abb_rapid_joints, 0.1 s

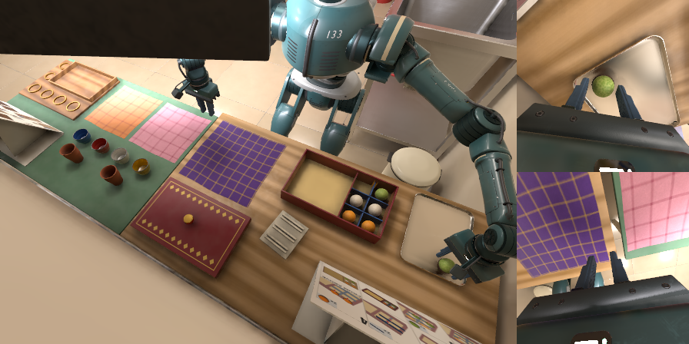R joints 88 65 -82 121 93 -96 56, 382 -265 122, 0 0 -100, 0 -100 0, 26. L joints 67 64 -62 52 78 -90 -56, 477 597 35, 0 0 -100, -66 -76 0, 50. Torso joints 305. Base. Camera 860 268 785, -44 -31 -85, -51 86 -5
T_ROB_R: MoveAbsJ [88.5,65.0,-82.2,121.0,92.7,-95.8,56.1], vmax, fine, tool0;
T_ROB_R: g_MoveTo 26.2;
T_ROB_L: MoveAbsJ [67.2,64.3,-62.3,51.8,78.0,-89.6,-55.8], vmax, fine, tool0;
T_ROB_L: g_MoveTo 49.8;
Set_torso [304.7];
Set_base [0.0,0.0,0.0];

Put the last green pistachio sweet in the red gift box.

T_ROB_L: g_MoveTo 33.8;
